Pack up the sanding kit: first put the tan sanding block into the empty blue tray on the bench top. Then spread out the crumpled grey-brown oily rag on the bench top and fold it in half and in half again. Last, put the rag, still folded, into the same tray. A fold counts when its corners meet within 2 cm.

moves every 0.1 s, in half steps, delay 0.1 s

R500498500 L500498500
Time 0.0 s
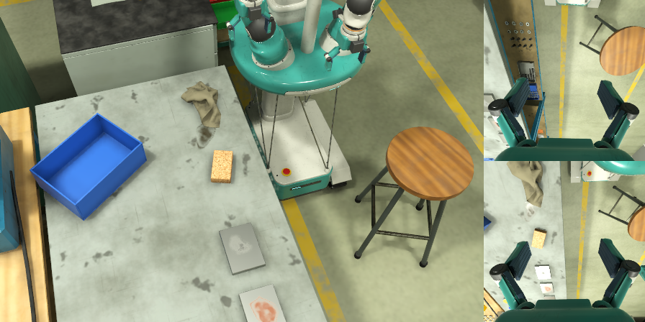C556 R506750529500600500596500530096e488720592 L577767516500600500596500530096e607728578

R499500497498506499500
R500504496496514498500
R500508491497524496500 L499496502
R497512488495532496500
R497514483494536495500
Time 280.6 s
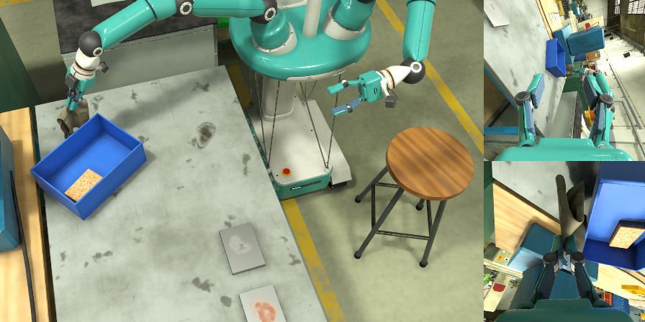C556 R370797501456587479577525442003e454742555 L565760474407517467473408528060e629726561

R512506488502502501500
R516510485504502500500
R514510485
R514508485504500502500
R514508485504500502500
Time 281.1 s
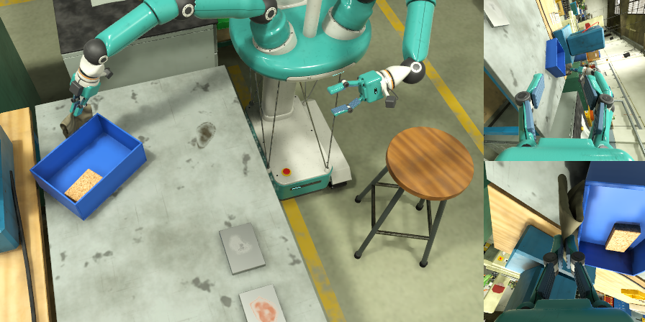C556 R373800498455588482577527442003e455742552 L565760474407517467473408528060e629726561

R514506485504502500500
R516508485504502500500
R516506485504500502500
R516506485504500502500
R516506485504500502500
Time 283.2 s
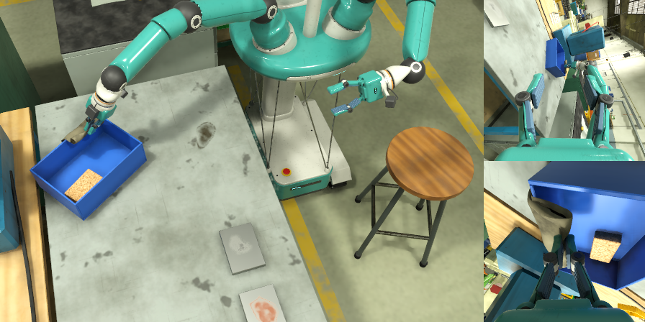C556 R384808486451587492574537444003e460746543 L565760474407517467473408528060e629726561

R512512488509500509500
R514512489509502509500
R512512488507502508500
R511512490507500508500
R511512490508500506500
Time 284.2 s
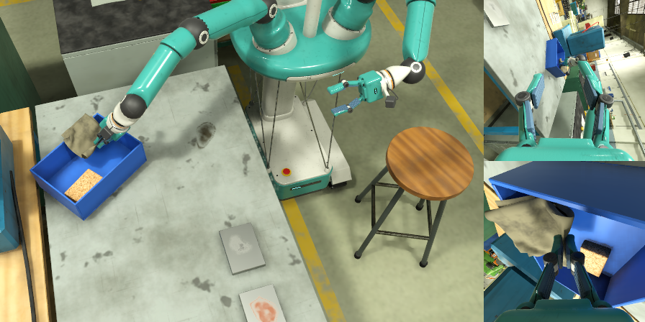C556 R391817480441580505568553449003e465754535 L565760474407517467473408528060e629726561

R510506494501500498500
R506504496
R503500499
hold
hold
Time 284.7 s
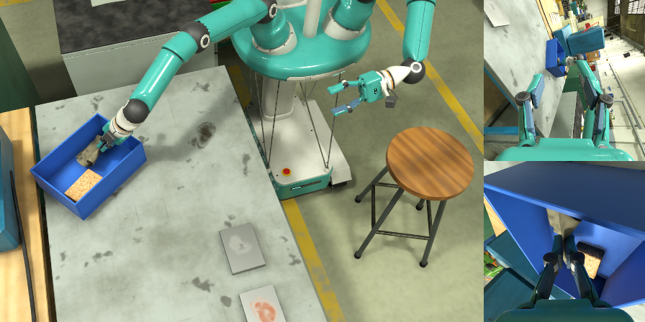C556 R392819478441581506568553449003e465756533 L565760474407517467473408528060e629726561

hold
R503496499501500498500
R506498496499500497500
R510500494495502496500
R511498492496502494500
R511500490495500491500
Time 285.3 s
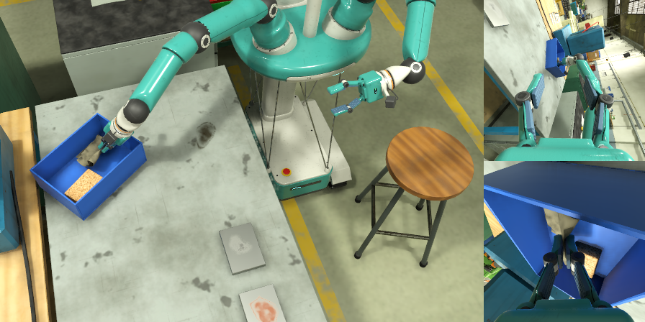C556 R394820477443582505569551448003e466756533 L565760474407517467473408528060e629726561

R513506491495500491500
R512506493494500490500
R511504492494500490500
R507504494494500490500
R506506496495500491500
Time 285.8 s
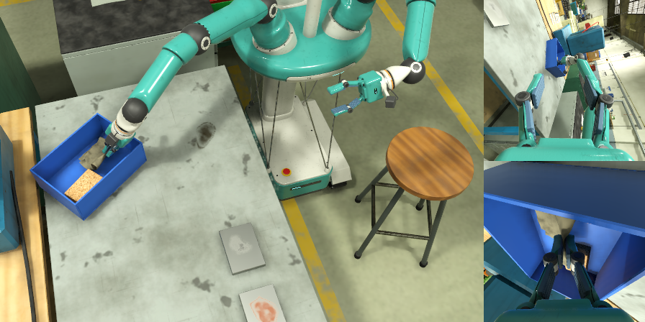C556 R397821474451587501573542446003e466758532 L565760474407517467473408528060e629726561

R503502499496500494500
R503500499496502494500
hold
hold
hold
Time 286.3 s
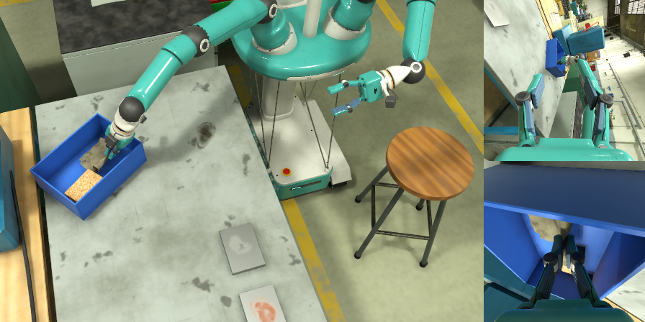C556 R398823474456590498575535444003e465760532 L565760474407517467473408528060e629726561

R498496504500500500514
R498492504500500500518
R496490503
R496488503500500500513
R501486503
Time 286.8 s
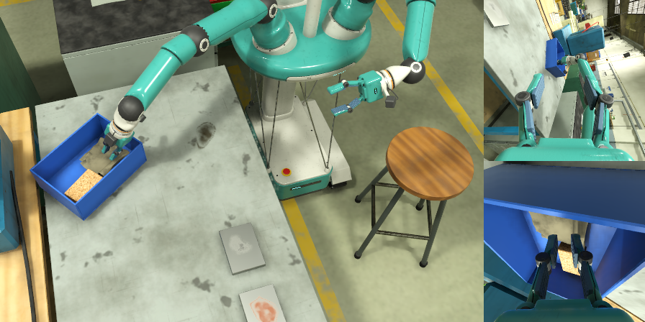C556 R398822474456590499575536444022e465760532 L565760474407517467473408528060e629726561

R506482501
R511476501
R513472502
R510472502498498499500
R505472503496498498505
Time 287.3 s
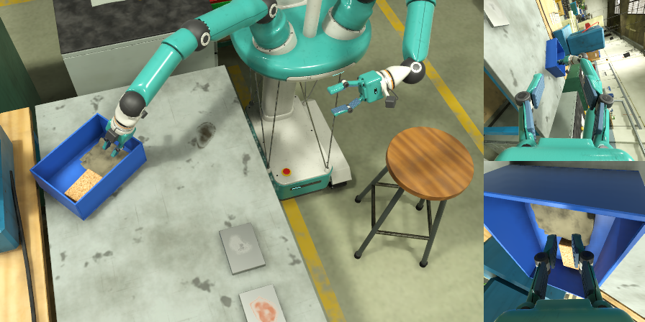C556 R400817474456590498575535444022e466755533 L565760474407517467473408528060e629726561

R504466506494500495500
R505460509493500492509
R502456514493500492500
R499456517494500493505
R492458521494500493500
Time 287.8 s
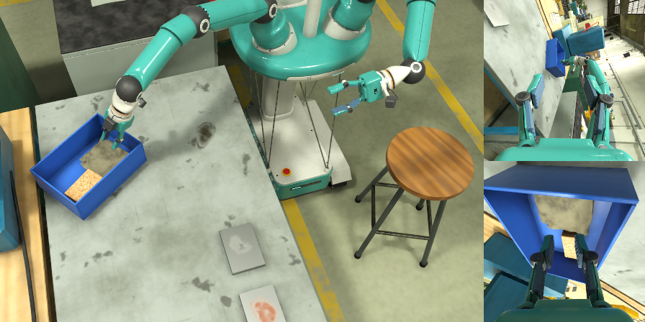C556 R401807476461592493577528442032e465746538 L565760474407517467473408528060e629726561

R488462521494500493503
R486464520496500494500
R488468516495500496500
R490476515497500496500
R491484514
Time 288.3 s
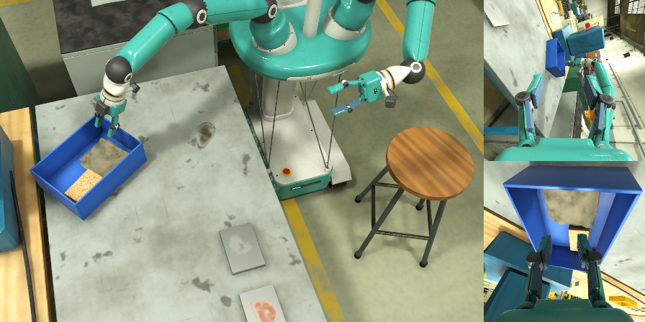C556 R398798481466593489578521441038e464741542 L565760474407517467473408528060e629726561

R495490506
R499494502498500499505
hold
R499496502500500500500
R499498502500500500497
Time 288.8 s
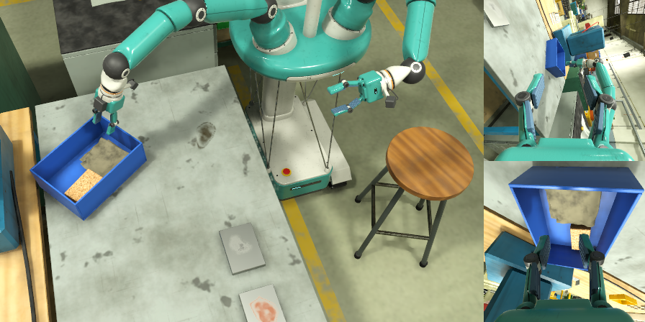C556 R397797482467593488578520441043e463740544 L565760474407517467473408528060e629726561

R499498502
hold
hold
hold
R499496502504492502500
R499496502506482505497
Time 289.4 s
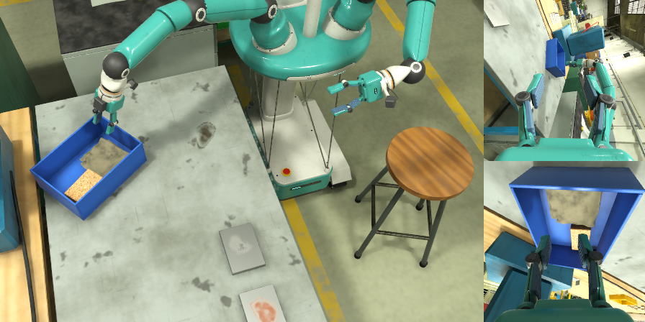C556 R397797482467594488578520441040e463740544 L565760474407517467473408528060e629726561

R499498502508474506500
R497498501508470506500
R496500500510468507500
R496500498510466507496
R498500499510466507500
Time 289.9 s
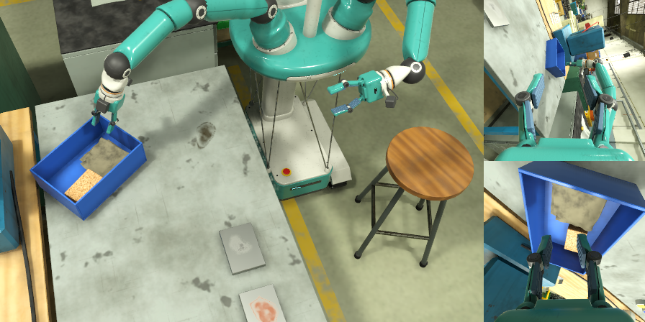C556 R396797482464592487589529464037e463739544 L565760474407517467473408528060e629726561

R497500501510468507500
R496500500512468508500
R496500500512466508497
R496500498510468507500
R496500500509468509500
